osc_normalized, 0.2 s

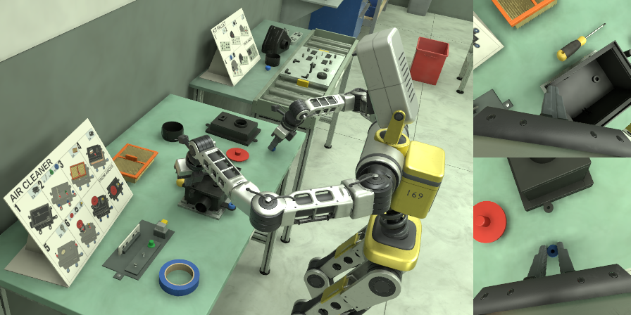R 451 -283 26, 37 -7 -93, -18 -98 0, 21. L 604 188 100, 29 -29 -91, -72 -70 -1, 0. Base. Camera 100 1364 1075, 24 -79 -56, -93 -36 11

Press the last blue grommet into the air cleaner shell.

[-0.005, 0.043, 0.092, 0.000, -0.002, 0.021, 0.98, 0.000, 0.000, 0.000, 0.000, 0.000, 0.000, 0.99, 0.000, 0.000, 0.000]
